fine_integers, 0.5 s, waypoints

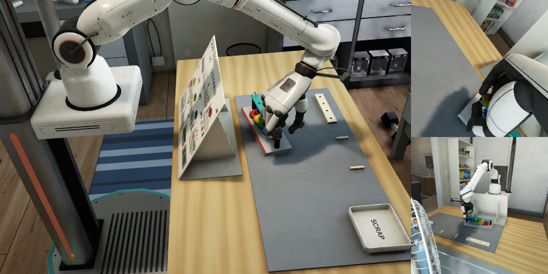R 640 -109 73, 0 0 -100, -87 -48 0, 12, tips 26 43 155, 25 92 156, 9 62 105, -14 57 94, -30 55 85. Base. Camera 427 -1044 842, -2 78 -63, 100 -3 -7
63960,-10878,7310,27049,-15935,-62,1236,2582,4319,15450,2462,9178,15609,928,6192,10505,-1425,5718,9398,-3006,5510,8474,0,0,0

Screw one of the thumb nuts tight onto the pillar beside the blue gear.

62355,-7988,7147,27051,-15936,2,1302,2453,4237,15490,2389,9118,15704,925,6174,10463,-1429,5720,9402,-3007,5515,8428,-11,-4,0
